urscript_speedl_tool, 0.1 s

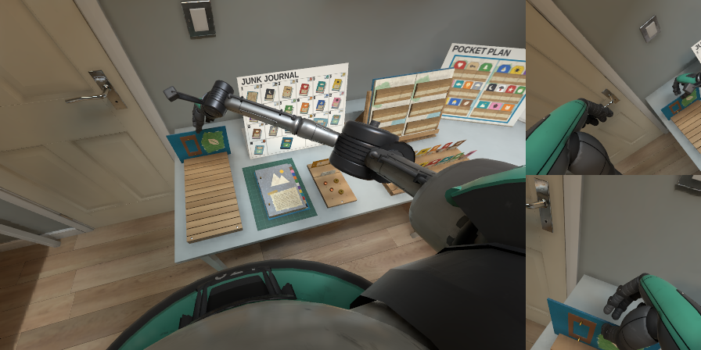R -215 432 487, -39 92 -3, -23 -6 97, 11, tips 15 34 125, 24 60 125, 6 60 126, -10 40 66, -21 39 59. L -362 71 242, 0 100 0, 25 0 -97, 96, tips 15 12 123, 21 -106 124, 4 -106 125, -13 -107 122, -28 -104 102. Base. Head -14 54. Camera 578, 1 83 56, 100 -1 0

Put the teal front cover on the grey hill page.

speedl(in_tool([-0.011, -0.005, 0.050, 0.00, 0.00, 0.00]), a=5) # right
rq_move(225) # right
set_thumb([0.000, 0.000, 0.000]) # right
set_index([0.000, 0.000, 0.000]) # right
set_middle([0.000, 0.000, 0.000]) # right
set_ring([0.000, 0.000, 0.000]) # right
set_little([0.000, 0.000, 0.000]) # right
speedl(in_tool([0.000, 0.000, 0.000, 0.00, 0.00, 0.00]), a=5) # left
rq_move(0) # left
set_thumb([0.000, 0.000, 0.000]) # left
set_index([0.000, 0.000, 0.000]) # left
set_middle([0.000, 0.000, 0.000]) # left
set_ring([0.000, 0.000, 0.000]) # left
set_little([0.000, 0.000, 0.000]) # left
set_base([0.000, 0.000, 0.00])
set_head([0.00, 0.00])
